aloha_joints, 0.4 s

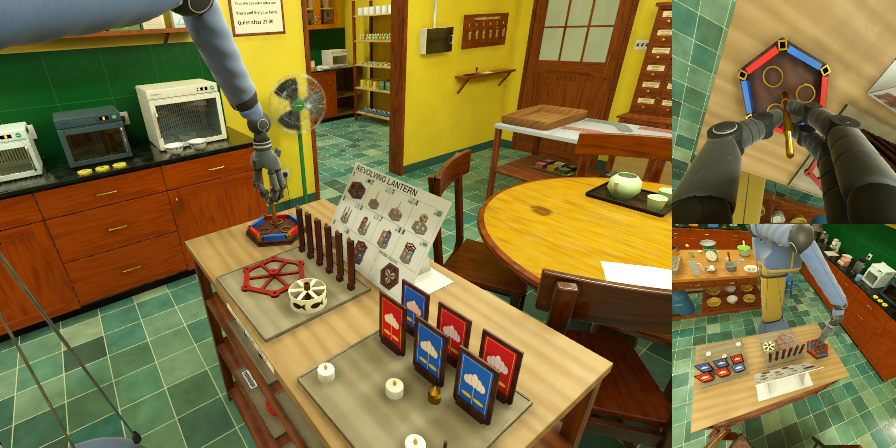R joints 103 -5 -143 73 -40 25 -116, 874 89 143, 1 -1 -100, 35 -94 1, 1, tips 0 -12 177, 15 13 179, -15 9 178. Torso joints 894. Base. Camera 307 -1088 679, 52 72 -45, 80 -60 -5
[1.790, -0.095, -2.488, 1.271, -0.706, 0.436, -2.033, 0.00, 0.000, -0.012, 0.177, 0.015, 0.013, 0.179, -0.015, 0.009, 0.178, 0.894, 0.000, 0.000, 0.000]

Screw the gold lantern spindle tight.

[1.727, -0.046, -2.343, 1.236, -0.869, 0.364, -1.537, 0.00, 0.000, 0.007, 0.166, 0.015, -0.008, 0.170, -0.015, -0.005, 0.170, 0.894, 0.000, 0.000, 0.000]
